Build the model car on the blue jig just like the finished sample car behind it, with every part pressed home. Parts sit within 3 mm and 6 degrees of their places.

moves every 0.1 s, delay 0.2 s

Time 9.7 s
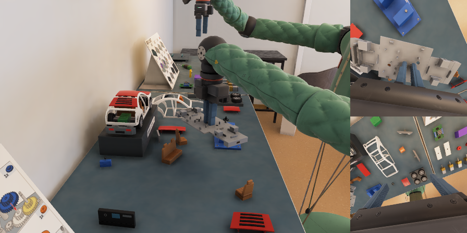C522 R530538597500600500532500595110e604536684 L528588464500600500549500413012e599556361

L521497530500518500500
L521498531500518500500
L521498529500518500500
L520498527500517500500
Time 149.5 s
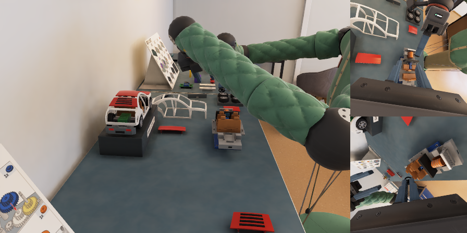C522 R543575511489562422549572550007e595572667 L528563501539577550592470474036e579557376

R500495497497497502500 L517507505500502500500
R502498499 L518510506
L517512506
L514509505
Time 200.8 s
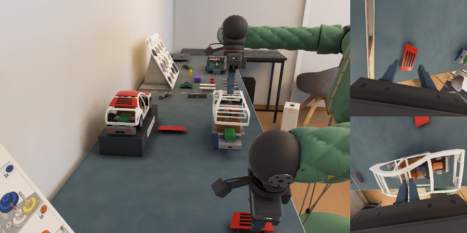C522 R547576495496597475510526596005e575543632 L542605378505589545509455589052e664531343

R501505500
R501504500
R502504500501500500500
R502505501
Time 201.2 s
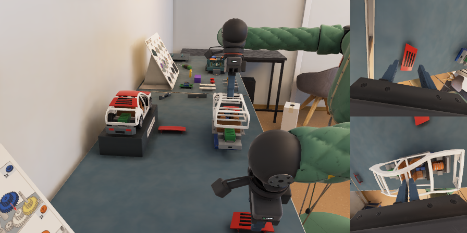C522 R547578495496597474510526596005e575545632 L542605379505589545509455589052e664531343

R501505501
R501506502
R501506501
R501506501
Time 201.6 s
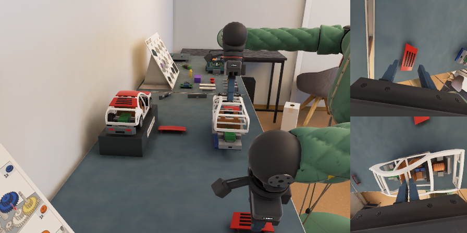C522 R547581495497597475510525596005e575546631 L542605378505589545509455589052e664531343

R501505501
R502505501
R502506500
R501505500
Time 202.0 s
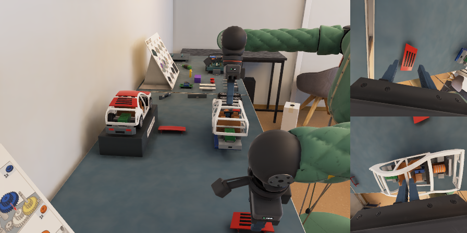C522 R547584495497597475510525596005e575548632 L542605379505589545509455589052e664531343

R501502501
hold
hold
hold
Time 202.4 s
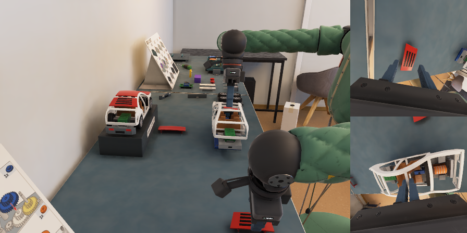C522 R547587495497597475510525596005e575549632 L542605378505589545509455589052e664531343

R501500500
R501502500499499499500
R501503501
R501503501
R502503501
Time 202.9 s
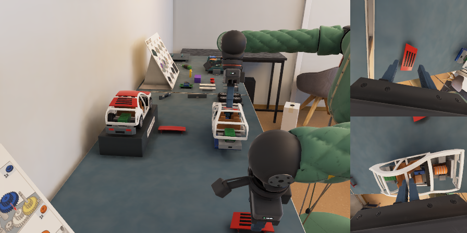C522 R547588495497597475510525596005e575550632 L542605378505589545509455589052e664531343

R502503500
R501503500
R501504500
R501505499
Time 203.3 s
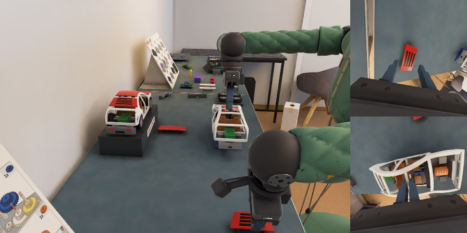C522 R547589495498597475509526596005e575551632 L542605379505589545509455589052e664531343

R501507498
hold
hold
R501505499
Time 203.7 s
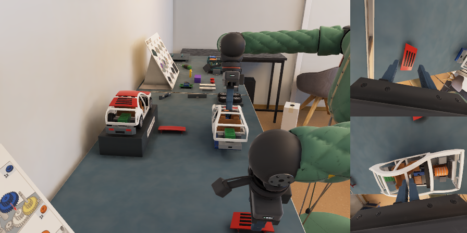C522 R547590496498597474509526596005e575551632 L542605379505589545509455589052e664531343

R501503499
R501501500
R501500500
hold
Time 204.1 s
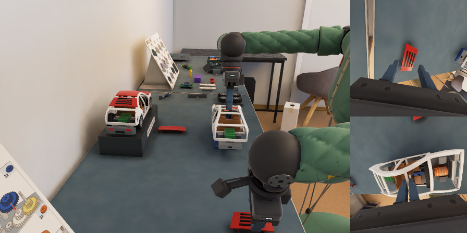C522 R547590496498597475509525596005e575551632 L542605379505589545509455589052e664531343

hold
R501500500500500500514
R501500500500500500510
hold
R502498500
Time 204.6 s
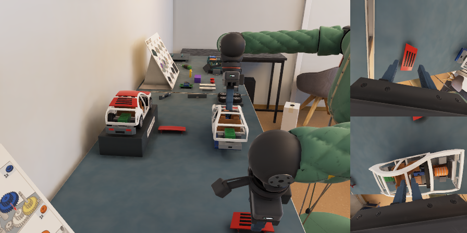C522 R547590495498597475509525596019e575551632 L542605378505589545509455589052e664531343

hold
R502498501
hold
hold
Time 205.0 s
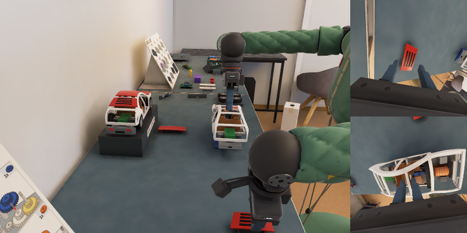C522 R547590495498597475509525596015e575551632 L542605378505589545509455589052e664531343

R501496501
R501492502
R502486504500500500505
R502481506
R503480509
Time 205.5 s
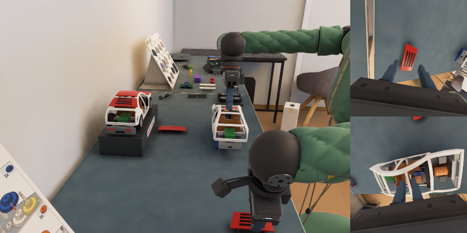C522 R547589496498597475509525596015e575550632 L542605378505589545509455589052e664531343

R503484513
R504490519500500500506
R506493525
R507494533500500500508
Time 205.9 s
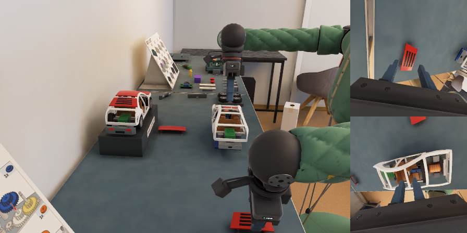C522 R548582499498597475509525596020e576547636 L542605379505589545509455589052e664531343

R509495539501500500500
R511498545503500500509
R513502546505500500500
R514505547506500499509
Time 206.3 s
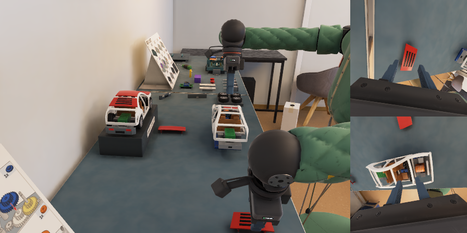C522 R550580513498597475509525596034e581546648 L542605379505589545509455589052e664531343

R515508548508500498500
R516511548509501499509
R517512548509501499500
R516513545508500499505
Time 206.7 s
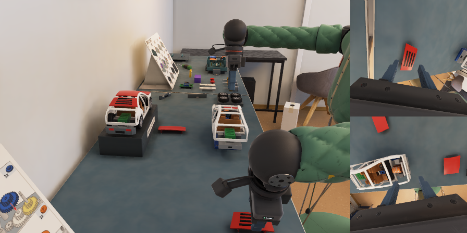C522 R556582533498599484510516598052e589545663 L542605379505589545509455589052e664531343

R514513540507500499500
R511515532506500499500
R508515525504500499500
R506516520503500499504
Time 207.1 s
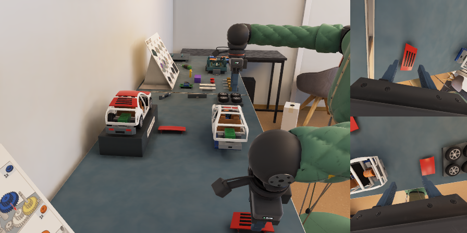C522 R562588552499600495510505599066e597544676 L542605379505589545509455589052e664531343

R504518517
R503520515
R503522514
R504522512
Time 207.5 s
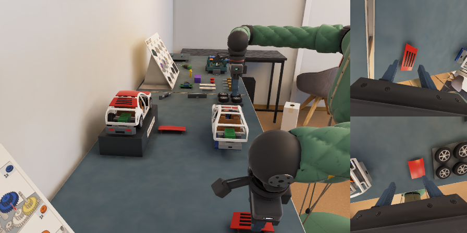C522 R564596561500600500511500599070e602547682 L542605378505589545509455589052e664531343

R503521512
R502517510
R502513507
R502506504
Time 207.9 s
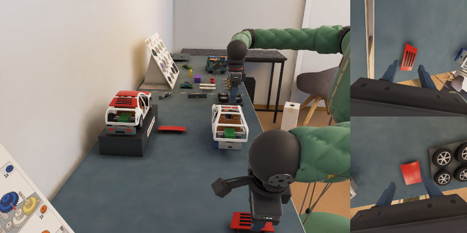C522 R565606567500600500511500599070e607553686 L542605379505589545509455589052e664531343

R502501502
hold
R501499501
hold
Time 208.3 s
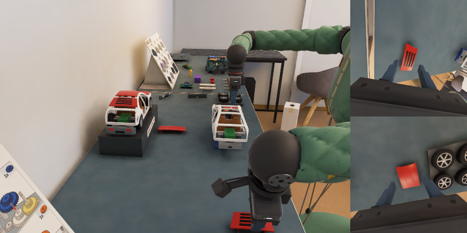C522 R565610569500600500511500599070e608555687 L542605378505589545509455589052e664531343

hold
R501502500500500500497 L501501502500500500503
R501506500500500500494 L502505504500500500496
R500508501 L502508507
R500508501 L502510508501500501494
R500507501 L502510507501500501504
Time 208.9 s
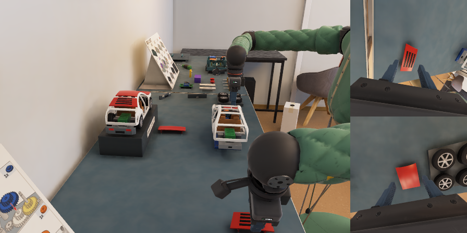C522 R565611569501600500511500599070e608556687 L542606379505589545509455589052e664531343

R501506500 L502509506
R501505500 L502507505
R501504501 L502505504e493506500
R501502501e497499497 L501504503
